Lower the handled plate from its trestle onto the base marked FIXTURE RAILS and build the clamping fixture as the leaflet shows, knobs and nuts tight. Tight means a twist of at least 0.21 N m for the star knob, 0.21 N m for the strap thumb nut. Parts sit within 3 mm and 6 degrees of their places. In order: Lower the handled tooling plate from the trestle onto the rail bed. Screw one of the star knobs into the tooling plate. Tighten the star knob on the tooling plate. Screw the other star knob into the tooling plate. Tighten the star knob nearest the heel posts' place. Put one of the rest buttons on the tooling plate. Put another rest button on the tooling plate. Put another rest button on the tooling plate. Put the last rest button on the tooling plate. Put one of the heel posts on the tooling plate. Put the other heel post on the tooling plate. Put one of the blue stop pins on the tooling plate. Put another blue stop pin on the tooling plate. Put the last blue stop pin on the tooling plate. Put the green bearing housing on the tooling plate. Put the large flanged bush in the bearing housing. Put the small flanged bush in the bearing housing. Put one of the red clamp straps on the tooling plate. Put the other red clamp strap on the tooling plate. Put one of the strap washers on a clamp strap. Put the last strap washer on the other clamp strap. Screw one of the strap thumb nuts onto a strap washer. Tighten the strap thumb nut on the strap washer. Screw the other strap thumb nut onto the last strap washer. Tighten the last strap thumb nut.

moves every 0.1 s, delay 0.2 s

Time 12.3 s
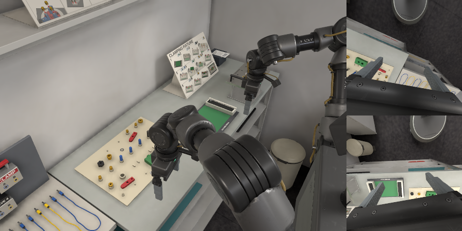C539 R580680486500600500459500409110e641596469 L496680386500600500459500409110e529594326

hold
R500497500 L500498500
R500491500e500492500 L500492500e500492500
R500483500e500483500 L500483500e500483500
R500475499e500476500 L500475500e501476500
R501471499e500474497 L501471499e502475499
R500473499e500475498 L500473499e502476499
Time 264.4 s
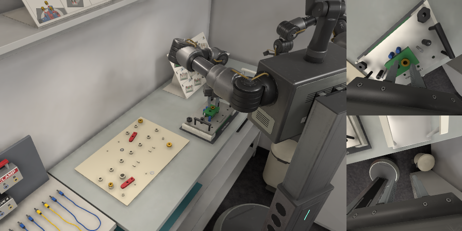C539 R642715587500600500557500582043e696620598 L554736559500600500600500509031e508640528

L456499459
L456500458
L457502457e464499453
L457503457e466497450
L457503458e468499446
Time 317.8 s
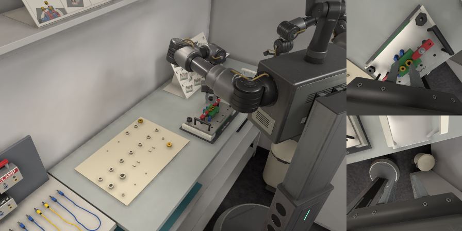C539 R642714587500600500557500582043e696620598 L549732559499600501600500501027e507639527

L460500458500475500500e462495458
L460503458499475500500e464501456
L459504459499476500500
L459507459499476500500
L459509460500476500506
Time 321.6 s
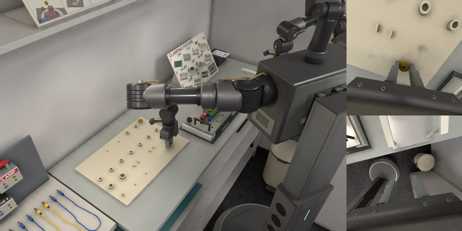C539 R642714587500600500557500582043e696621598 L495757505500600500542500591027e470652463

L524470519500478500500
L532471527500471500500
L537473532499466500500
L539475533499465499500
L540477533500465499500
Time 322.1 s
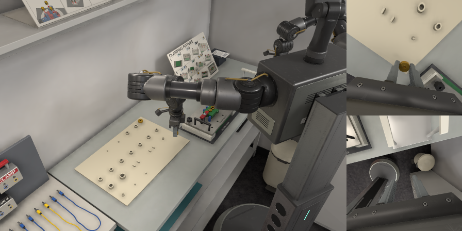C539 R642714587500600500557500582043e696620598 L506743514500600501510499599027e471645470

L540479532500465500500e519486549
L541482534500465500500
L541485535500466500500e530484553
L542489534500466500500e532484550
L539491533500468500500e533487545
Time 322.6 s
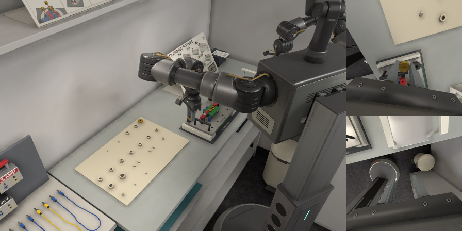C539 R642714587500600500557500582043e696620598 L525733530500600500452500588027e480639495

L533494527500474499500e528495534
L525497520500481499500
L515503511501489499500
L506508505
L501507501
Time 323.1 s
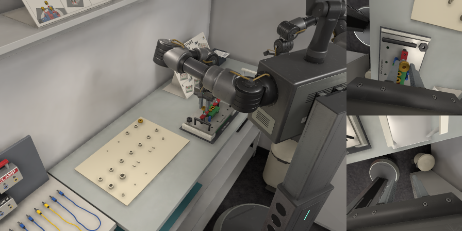C539 R642715587500600500557500582043e696620598 L542730544500600500419500559027e494635515

L500504500
hold
hold
hold
L500503500
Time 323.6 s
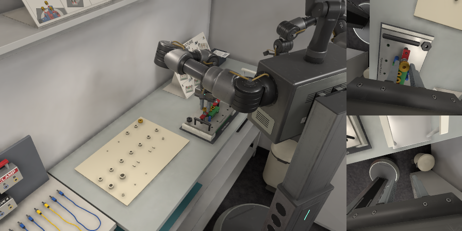C539 R642714587500600500557500582043e696620598 L543732545500600500418500557027e495637517

L500508500
L500511500
L500509500
L500506500
hold
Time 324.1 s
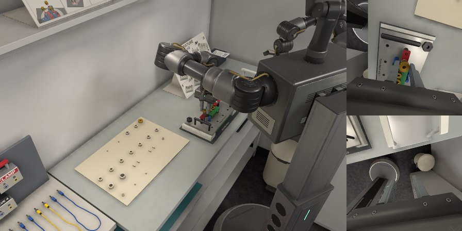C539 R642714587500600500557500582043e696620598 L543735545500600500418500557027e495639517

hold
L500500500500522500500
L500500500500544501500
L500500500500557501500e503493503
L500500500500559500500
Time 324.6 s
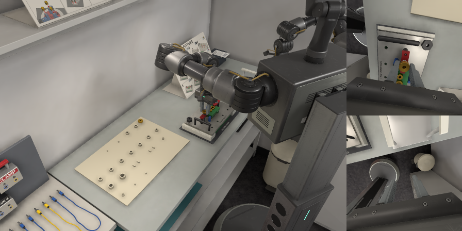C539 R642714587500600500557500582043e696620598 L543736545500600500430500571027e495640517

L500500500500558500500e504492503
L500500500500558500500
L500500500501558500500
L500500500501559500500e502494501
L500500500500559500500
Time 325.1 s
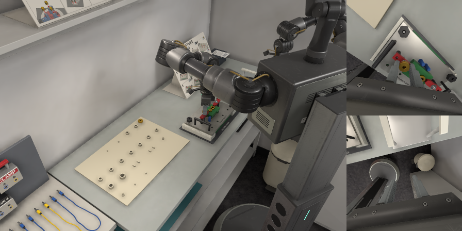C539 R642714587500600500557500582043e696620598 L543736545500600500521500598027e497637518

L500500499500559500500
L500500499501558500500e502493501
L500500499500558500500
L500500499500558500500
L500500499500558500500e503493502
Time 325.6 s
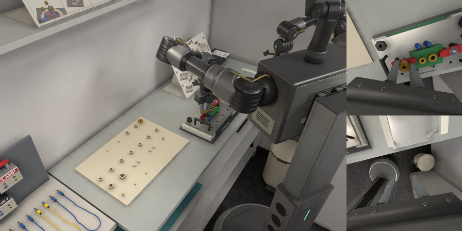C539 R642714587500600500557500582043e696620598 L543736545500600500594500535027e498634519

L500500499500559500500
L500500499500559500500
L500500499500558500500
L500500499500558500500e500501500
L500500499500558500500
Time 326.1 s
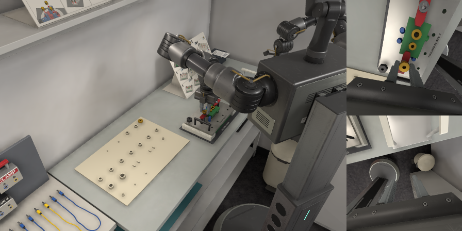C539 R642715587500600500557500582043e696620598 L543736545500600500580500440027e499631520

L500500499500558500500
L500500499500558500500
L500500500500559500500e501501501
L500500500501559500500e497505498
L500500500501551500514
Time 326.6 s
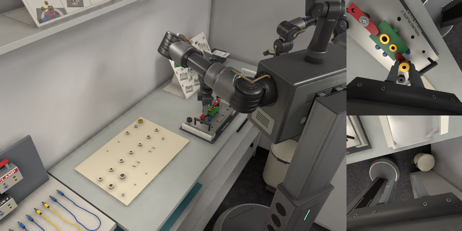C539 R642714587500600500557500582043e696620598 L543736545500600500492500400027e500630521

L500500500500513500506
L500500500500471500500
L500500500500445500500
L500500500500439500500
L499500500500439500500e497505498
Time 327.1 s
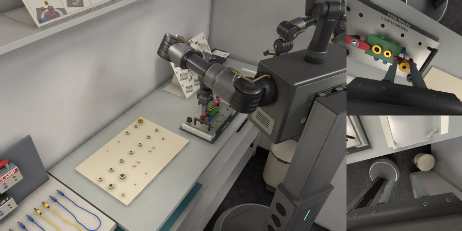C539 R642714587500600500557500582043e696620598 L543736545500600500470500405033e499631520

L500500500500440500500
L500500499500440500500
L501500499500439500500
L500500500500439500500e499506499
L500500500500439500500
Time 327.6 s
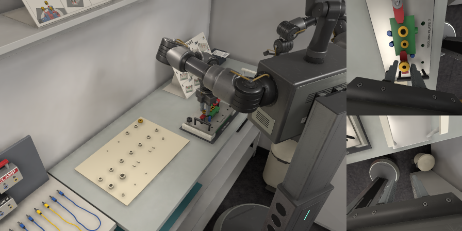C539 R642714587500600500557500582043e696620598 L543736545500600500566500425033e497635519

L500500500500439500500
L500500500500439500500
L500500500500440500500e498506498
L500500500500439500500
L500500500500439500500
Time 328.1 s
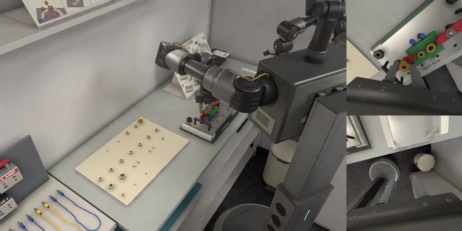C539 R642715587500600500557500582043e696620598 L543736545500600500598500520033e496639518

L500499500500439500500e498505498
L500500500500440500500
L500500500500439500500
Re499500500 L501500500500439500500e501498501
L500500500500439500500e502493502
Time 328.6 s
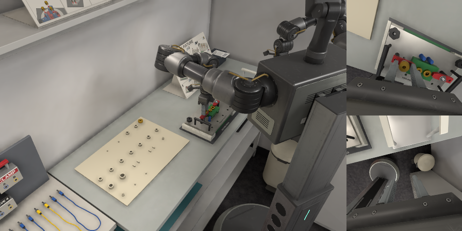C539 R642714587500600500557500582043e696621598 L543736545500600501533499595033e495642517

L500499500500440500500
Re500500500 L500500499499440499500e500502500
L500500499500439499500
L500500500500439500500e500498501
Re500501500 L500500500500440500500e503495503
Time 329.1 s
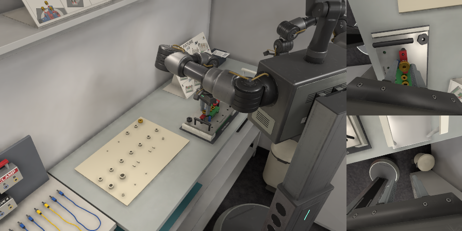C539 R642715587500600500557500582043e696620598 L543736545500600500434500576033e495642517

L500500500500443500500
L501500500500462500500
L500499500500484500500
L500500500
hold
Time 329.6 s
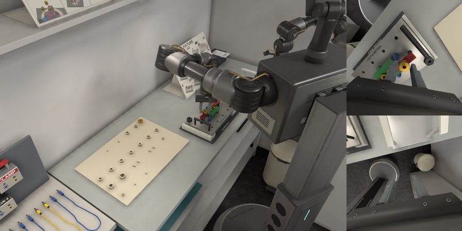C539 R642714587500600500557500582043e696621598 L543736545500600500400500501033e495641517

hold
L500500500500524500486e501496501
L500500500500547500500
L500500500500560500500
L500500500500560500500e502491502
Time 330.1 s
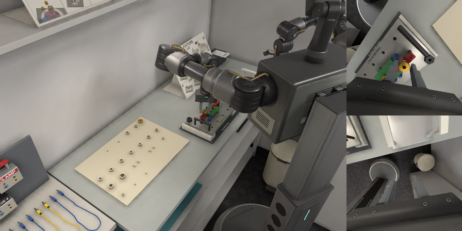C539 R642714587500600500557500582043e696621598 L543736545500600500402500519028e496641517

L500500500500560500500
L500500500500561500500
L500500500500561500500
L500500500500561500500e504492503
L500500500500560500500
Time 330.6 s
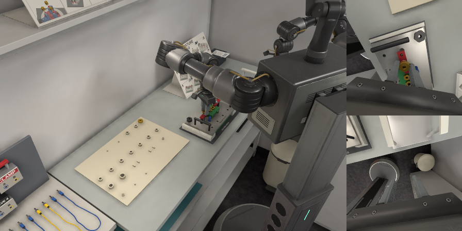C539 R642714587500600500557500582043e696621598 L543736545500600500467500594027e496638518

L500500500500560500500
L500500500500560500500
L500500500501561500500e505493503
L500500500501561500500
L500500500501561500500
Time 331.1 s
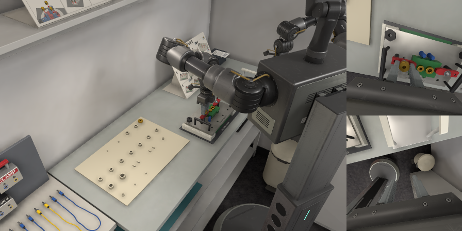C539 R642714587500600500557500582043e696621598 L543736545500600500564500577027e498635519

L500500500500561500500
L500500500500561500500e506491504
L500500500500561500500
L500500500501561500500e502498501
L500500500500561500500e497505498
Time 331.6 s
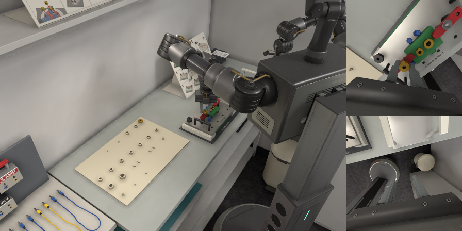C539 R642714587500600500557500582043e696621598 L543736545500600500599500483027e499631520

L500500500500561500500
L500500500500560500500
L500500500500560500500
L500500500500561500500e498502499
L500500500500561500500
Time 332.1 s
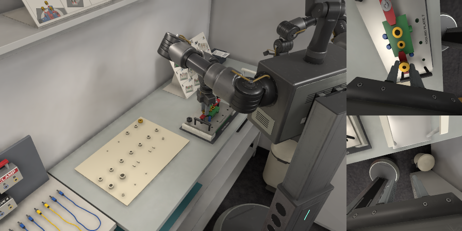C539 R642714587500600500557500582043e696621598 L543736545500600500535500406027e500631521

L500500500500561500500
L500500500500553500514
L500500500500514500506
L500500500500471500500
L500500500500445500500e497505498
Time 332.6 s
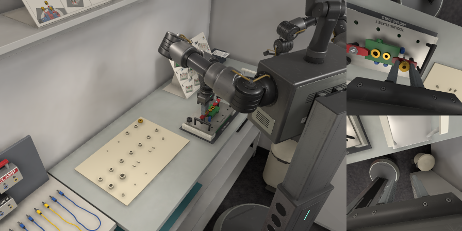C539 R642714587500600500557500582043e696621598 L543737545500600500443500418027e500630521

L500500500500440500500
L500500499500440500500
L501499499500440500500
L500500500500439500500e497506498
L500500501501439500500
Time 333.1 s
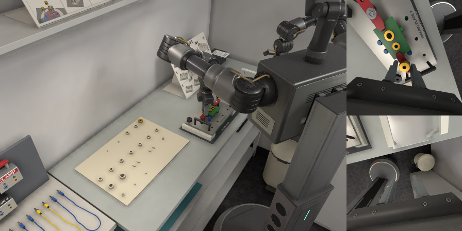C539 R642714587500600500557500582043e696621598 L543736545500600500530499405033e499633520

L500500500500440500500
L500500499500440500500
L500500500500439500500e499505499
L500500500500439500500
L500500500500439500500
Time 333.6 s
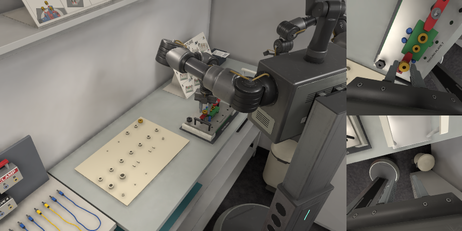C539 R642715587500600500557500582043e696621598 L543736545500600500597500478033e497636519

L500500499500439500500
L500500500500439500500
L500500500500439500500e499504499
L500500500500440500500
L500500500500440500500
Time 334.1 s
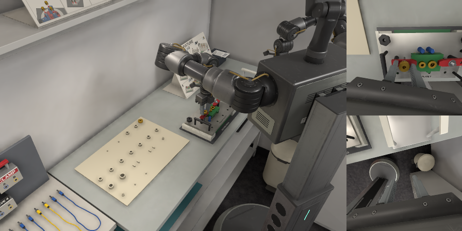C539 R642714587500600500557500582043e696621598 L543736545500600500568499573033e496640517

L501500500500440500500
L500500500500440500500e499505500
L500500499499440500500e501495502
Re500499500 L500499500500439499500e502492502
L501499500500439500500
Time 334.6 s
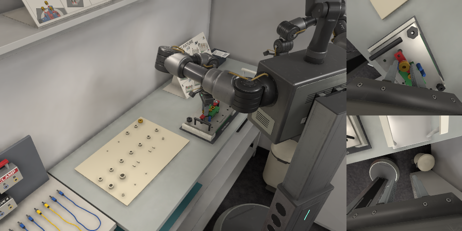C539 R642715587500600500557500582043e696621598 L543737545500600501472499596033e495643517

L500500500500439500500
L500500499500440500500e498507499
L499500500500443500500
L500500500500463500500
L500500500500484499500
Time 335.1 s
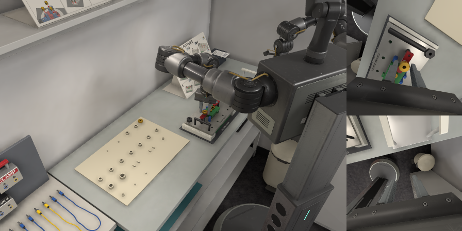C539 R642715587500600500557500582043e696621598 L543736545500600500403500524033e495643517

hold
hold
hold
L500500500500523500486e502494502
L500500500500546501500
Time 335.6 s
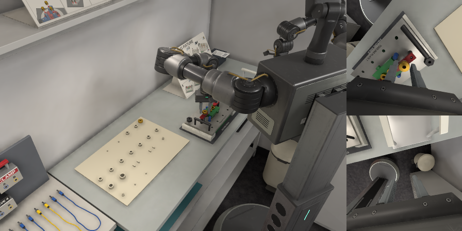C539 R642714587500600500557500582043e696621598 L543736545500600500400500501033e495644516

L501500500500560501500
L501500499500560500500
L500500499500560500500e501494501
L500500500500561500500
L500500500500561500500
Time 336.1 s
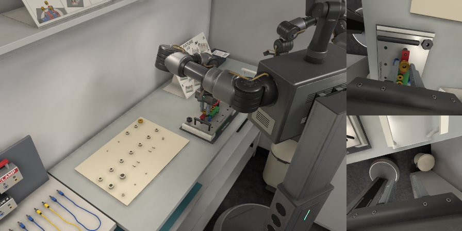C539 R642715587500600500557500582043e696621598 L543736545500600500431500573027e495642517

L500500500500560500500e502492502
L499500500500560500500
L499500500500561500500
L499500500501561500500
L500500500501561500500e503493502
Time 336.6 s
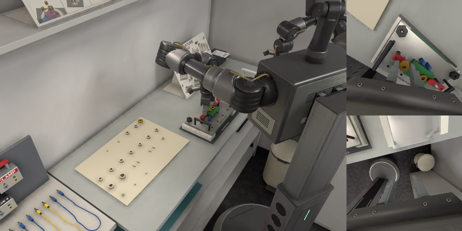C539 R642714587500600500557500582043e696620598 L543737545501600500528500596027e496638518

L500500500501561500500
L500500501500561501500
L500500501500560500500e504492503
L500500501500560500500
L500500501501560500500
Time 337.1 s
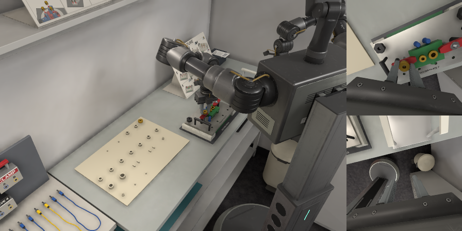C539 R642714587500600500557500582043e696621598 L543737544500600500597500524027e498635519

L500500501501561500500
L500500501500560500500e504491503
L501500501500561500500
L501500501500560500500
L501500500500561500500e500501500
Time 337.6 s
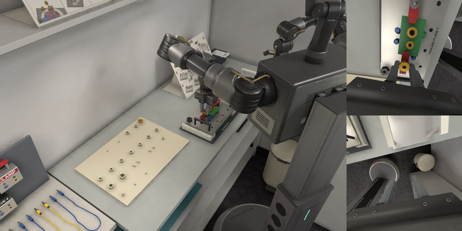C539 R642714587500600500557500582043e696620598 L543737545500600500571500429027e499632520

L501500500500561500500
L501500500500560499500
L501500500500560499500
L501500500500553500514
L501500500500515500506
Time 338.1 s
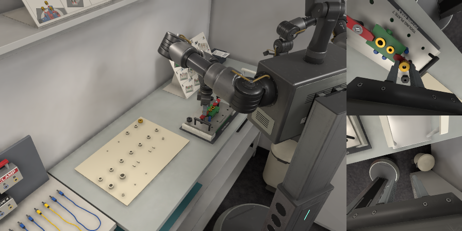C539 R642714587500600500557500582043e696621598 L543737545500600500475500403027e500630521

L501500500500472500500
L500500500500445500500
L499500499500439500500e497506498
L499500499500439500500
L500500499500439500500
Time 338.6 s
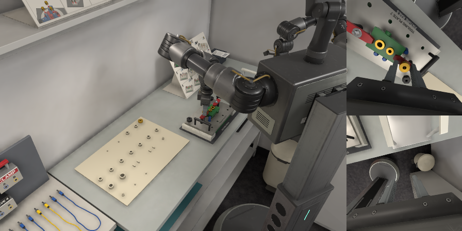C539 R642715587500600500557500582043e696621598 L543737545500600500491500400033e500631521

L501500500500440500500
L500499501500440500500
L500500500500439500500e497504498
L499500500500440500500
L500500500500440500500
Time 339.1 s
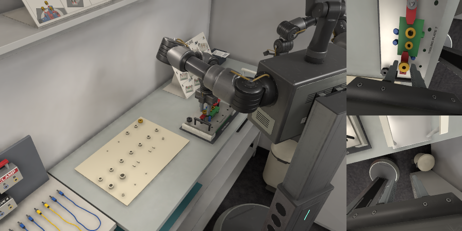C539 R642715587500600500557500582043e696621598 L543737545500600500581500442033e498635519

L500500500500439500500
L500500499500439500500
L500500500500439500500e499504499
L500500500500440500500
L500500500500440500500
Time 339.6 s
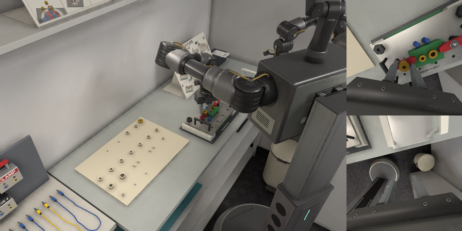C539 R642715587500600500557500582043e696620598 L543737545501600500591499541033e496638518

L500500500500439500500
L500500500499439500500
L500500500499439500500e499505500
L500500499500440500500
L500500500500440500500e500501501
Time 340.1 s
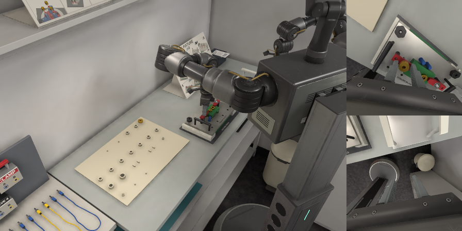C539 R642714587500600500557500582043e696620598 L543737545500600500511500599033e495642517

L501500500500439500500e501495502
L500500500500439500500
Re501501500 L500500499500440500500e500500500
L500499500500440500500
L500500500500443500500
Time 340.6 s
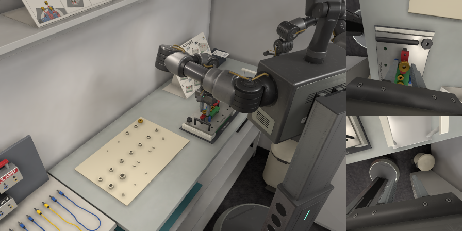C539 R642715587500600500557500582043e696621598 L543737545500600500420500560033e496642517

L500500499500462499500
L500500500
hold
hold
hold
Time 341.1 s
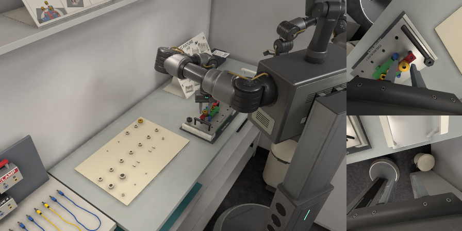C539 R642714587500600500557500582043e696620598 L543737545500600500400500500033e495644516

L500500500500523500486
Re500501500 L500500500500546501500e503492503
L500500500500560501500
L500500499500560501500
L500499500500560500500
L500499500500560500500e502492502
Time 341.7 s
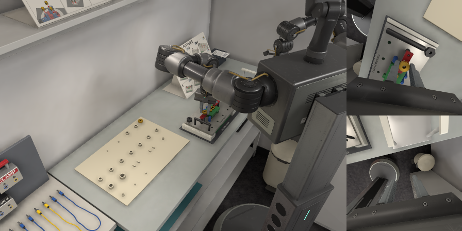C539 R642714587500600500557500582043e696621598 L543737545500600500412500548027e496642517

L500499500500561500500
L500499500500561500500
L500499500500561500500e501492501
L500499500500560500500
L500499500501561500500
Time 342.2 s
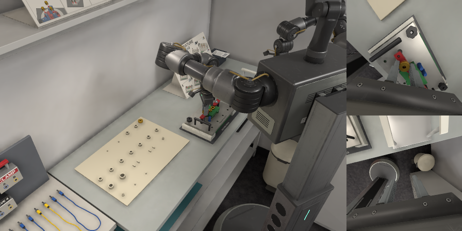C539 R642714587500600500557500582043e696621598 L543737545500600500497500600027e496639518

L500499500501561500500e503492502
L500499500501560500500
L500499500501561500500
L500499501501561500500e503491502
L500499501500561500500
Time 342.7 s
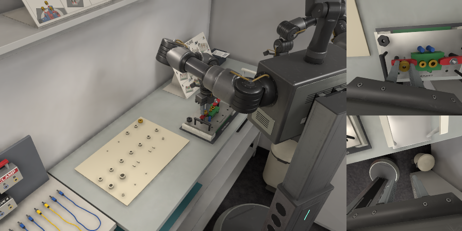C539 R642714587500600500557500582043e696621598 L543737545500600500584500554027e498635519

L500499501500561500500
L500499501500560500500
L500499501501561500500e504492502
L500499501501560500500
L501500500500561500500e501500501
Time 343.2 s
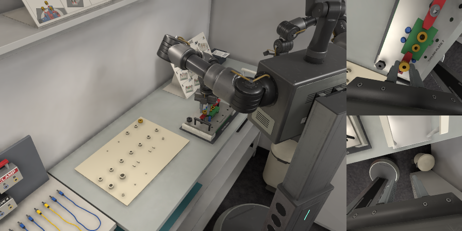C539 R642714587500600500557500582043e696621598 L543737545500600500589500454027e499632520

L501499500500560500500
L501499500500560500500
L501499500500561500500
L501499500500561500500
L501499500500553500514
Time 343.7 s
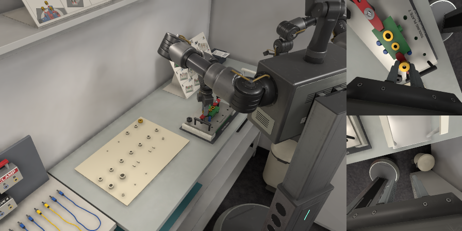C539 R642714587500600500557500582043e696621598 L543737545500600500507500400027e500631521

L501499500500515500506
L501499500500472500500
L500500499500445500500e497506498
L499501499500439500500
L499500500500440500500
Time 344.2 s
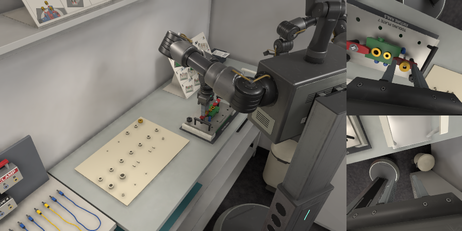C539 R642714587500600500557500582043e696621598 L543737545500600500461500408039e501630521

L500500500500439500500
L500500500500440500500e497506498
L500500500500439500500
L500500500500439500500
L500500499500439500500
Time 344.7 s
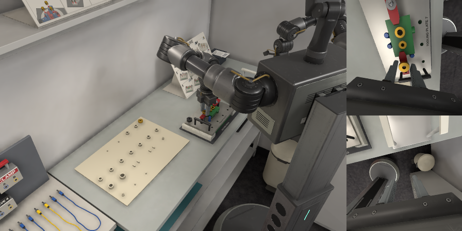C539 R642714587500600500557500582043e696621598 L543737545500600500560500420033e499634520

L500500499500439500500e498507498
L500500500500439500500
L500500500500440500500
L500500500500440500500e499505499
L500500500500440500500
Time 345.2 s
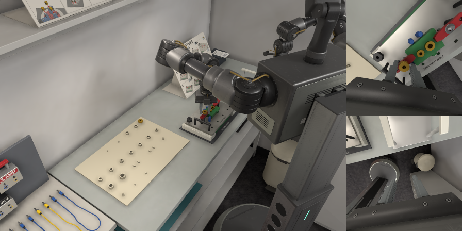C539 R642715587500600500557500582043e696621598 L543737545500600500599500511033e497637518

L500500500500439500500
L500500500500439500500
Re500499500 L500500499500439500500e499505499
L500500500500439500500
L500500500499439500500
